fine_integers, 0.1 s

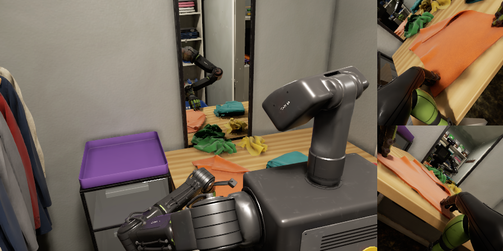R 471 -131 787, 51 1 -86, 86 2 51, 96, tips 15 -8 124, 21 104 125, 4 104 125, -13 103 122, -28 102 104. L 506 103 818, -2 0 -100, -95 32 2, 96, tips 15 8 124, 21 -102 125, 4 -103 125, -13 -102 122, -28 -102 104. Base. Camera -396 346 1580, 90 -17 -40, -22 -97 -6
47101,-13054,78684,18973,19413,5264,9600,1465,-843,12413,2092,10388,12484,377,10396,12529,-1251,10258,12208,-2804,10185,10370,50588,10326,81794,18203,-25461,-205,9598,1461,822,12402,2107,-10224,12540,399,-10329,12522,-1289,-10242,12180,-2772,-10157,10370,0,0,0

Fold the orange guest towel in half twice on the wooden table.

46703,-13001,78247,18590,19147,5850,9600,1470,-824,12448,2102,10222,12575,385,10174,12558,-1246,10235,12204,-2799,10125,10353,49606,10445,81700,18345,-25329,-307,9523,1462,852,12468,2099,-10185,12566,399,-10206,12560,-1284,-10263,12176,-2784,-10214,10394,-2,2,0
